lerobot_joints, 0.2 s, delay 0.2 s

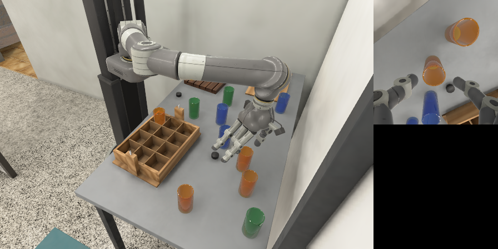R joints 37 81 88 61 -124 118 97, 753 -87 131, -4 -6 -100, -38 -92 7, 65, tips 0 -45 175, 30 124 157, 0 43 178, -30 122 159. Torso joints 780. Base. Camera 968 -676 741, -49 57 -66, 76 65 0
{"j1.pos": 36.8, "j2.pos": 81.3, "j3.pos": 88.2, "j4.pos": 61.4, "j5.pos": -123.8, "j6.pos": 118.2, "j7.pos": 96.9, "grip.pos": 43, "thumb_x.pos": 0.0, "thumb_y.pos": -45.4, "thumb_z.pos": 175.5, "index_x.pos": 30.3, "index_y.pos": 124.5, "index_z.pos": 157.0, "middle_x.pos": 0.0, "middle_y.pos": 43.4, "middle_z.pos": 177.7, "ring_x.pos": -30.3, "ring_y.pos": 121.9, "ring_z.pos": 159.5, "t1.pos": 780.4, "forward.pos": 0.0, "left.pos": 0.0, "turn_left.pos": 0.0}

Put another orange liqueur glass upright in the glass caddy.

{"j1.pos": 37.4, "j2.pos": 82.9, "j3.pos": 88.0, "j4.pos": 63.0, "j5.pos": -124.0, "j6.pos": 116.2, "j7.pos": 99.0, "grip.pos": 44, "thumb_x.pos": 0.0, "thumb_y.pos": -45.8, "thumb_z.pos": 175.5, "index_x.pos": 30.3, "index_y.pos": 124.8, "index_z.pos": 156.7, "middle_x.pos": 0.0, "middle_y.pos": 43.7, "middle_z.pos": 177.7, "ring_x.pos": -30.3, "ring_y.pos": 126.0, "ring_z.pos": 155.5, "t1.pos": 780.3, "forward.pos": 0.0, "left.pos": 0.0, "turn_left.pos": 0.0}
